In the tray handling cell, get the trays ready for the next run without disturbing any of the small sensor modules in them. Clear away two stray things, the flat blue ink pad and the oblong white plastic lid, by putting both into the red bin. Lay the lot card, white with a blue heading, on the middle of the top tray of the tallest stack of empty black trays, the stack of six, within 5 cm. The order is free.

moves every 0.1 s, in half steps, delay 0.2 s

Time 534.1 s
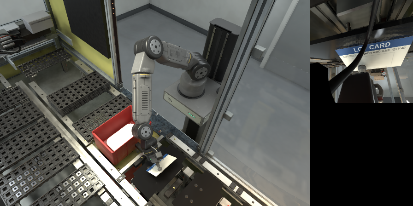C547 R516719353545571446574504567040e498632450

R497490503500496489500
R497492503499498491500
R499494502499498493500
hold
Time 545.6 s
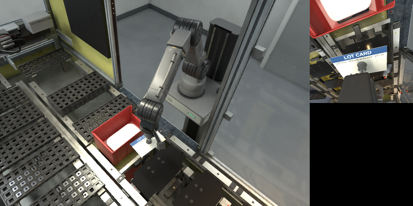C547 R493688372500600500576500565000e534607443

R294514640e434530508
R302510667e429536515
R322506681499496502500e428540523
R347500689499494502500e430540530
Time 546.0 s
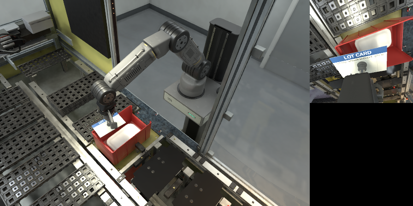C547 R449691401501600500577499563000e520614445

R375496683502492501500e435540534
R405494667502490501500e443538535
R431492640499488502500e454532533
R454492604499490502500e467524528
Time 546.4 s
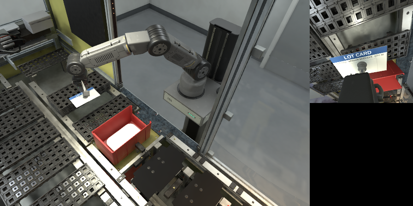C547 R418690445500600500573500568000e505623452

R475496563502494501500e480516518
R491498529
hold
hold
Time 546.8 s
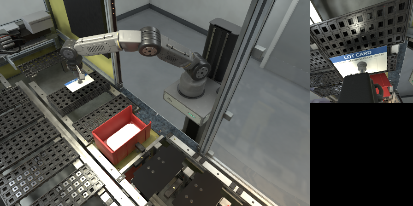C547 R413689457500600500570500571000e500627456

hold
R497504503
R493510508
R487518516
R480524524
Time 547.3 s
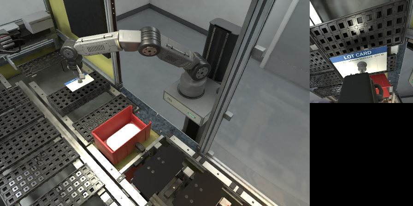C547 R413690457500600500570500571000e499627457

R476528527
R476528527
R481528525
R485530522
